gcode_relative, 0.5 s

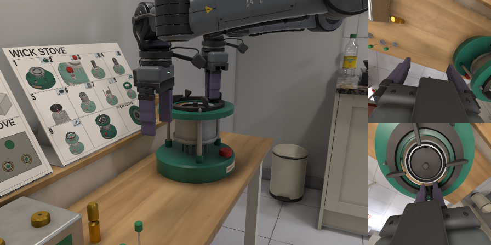R 253 -11 224, 0 0 -100, 77 -64 0, 19. L 242 290 212, 0 0 -100, 24 -97 0, 94. Base. Camera -135 834 400, 48 -83 -27, -87 -50 0

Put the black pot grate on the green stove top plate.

T1 G91 G1 X1.3 Y-46.9 Z47.0 A-0.1 B0.3 C-7.1 S58.6
